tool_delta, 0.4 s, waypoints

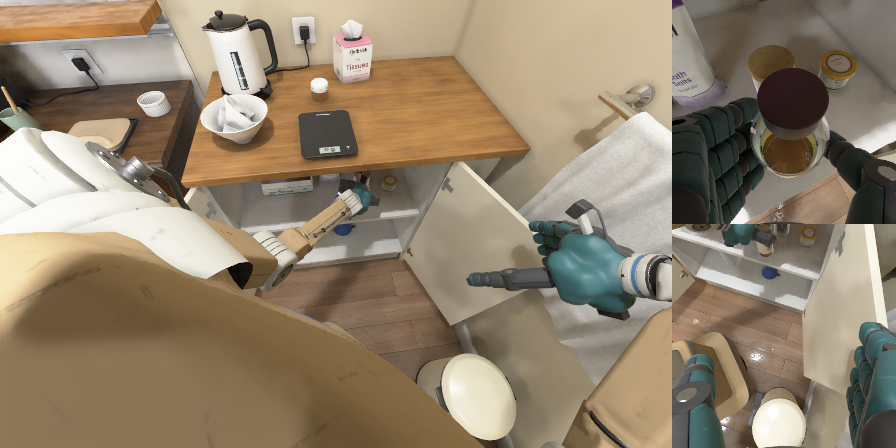R 378 474 210, -19 85 49, 91 -3 42, 156, tips 0 -96 181, 43 93 184, 14 93 184, -14 93 184, -43 93 184. L 92 780 639, 22 69 69, 95 0 -30, 63, tips 0 52 180, 43 -37 184, 14 -37 184, -14 -37 184, -43 -37 183. Camera 1402, 0 84 54, 100 0 0

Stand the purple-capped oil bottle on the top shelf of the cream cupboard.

R500500500t500500500i500500500m500500500r500500500l500500500 L500500500500500500534t500518500i500479500m500479500r500478500l500479500
